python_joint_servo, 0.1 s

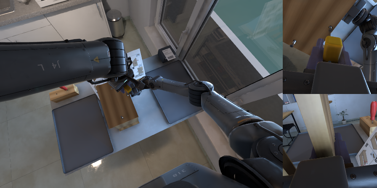R joints 43 20 -85 46 -8 63 37, 505 11 220, 2 100 1, 100 -2 0, 20. L joints 129 -7 -132 101 -38 31 -139, 433 -36 444, 0 0 -100, 40 -92 0, 26. Torso joints 658. Base. Camera 209 -21 963, 30 -13 -94, -40 -92 0
right.servo_j([0.745, 0.341, -1.484, 0.805, -0.136, 1.094, 0.654])
right.gripper.move(0.020)
left.servo_j([2.260, -0.114, -2.302, 1.763, -0.656, 0.536, -2.429])
left.gripper.move(0.026)
torso.move(0.658)
base.move(0.000, 0.000, 0.000)

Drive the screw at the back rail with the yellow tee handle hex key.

right.servo_j([0.749, 0.341, -1.489, 0.805, -0.139, 1.094, 0.654])
right.gripper.move(0.000)
left.servo_j([2.218, -0.078, -2.242, 1.758, -0.751, 0.512, -2.096])
left.gripper.move(0.000)
